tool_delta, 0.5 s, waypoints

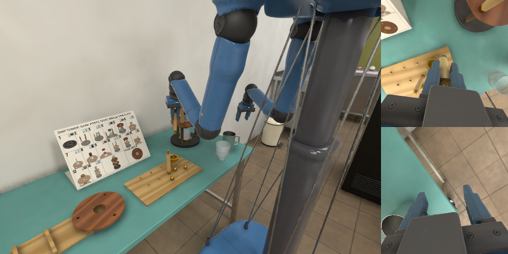R 363 496 1259, -9 97 25, 93 -1 36, 65. L -81 386 999, -8 96 25, 95 0 30, 19. Base. Camera 662, 0 41 91, 100 -1 0

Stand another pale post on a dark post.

R500500500500500500500 L613629483499498502481
